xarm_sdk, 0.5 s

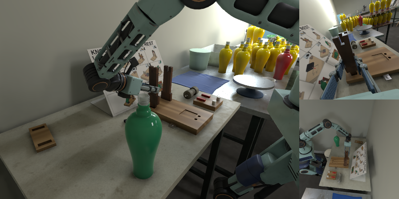R 514 -175 123, -39 -83 -41, -91 42 -1, 39. Base. Camera 346 504 420, 22 -87 -45, -97 -26 2
arm.set_servo_cartesian([514.3, -175.5, 123.1, -179.1, -66.0, -116.0])
arm.set_gripper_position(239)
base.move(0.0, 0.0, 0.0)

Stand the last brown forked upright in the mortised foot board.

arm.set_servo_cartesian([513.3, -175.7, 107.1, -180.3, -64.5, -114.9])
arm.set_gripper_position(180)
base.move(-0.1, 0.0, 0.0)
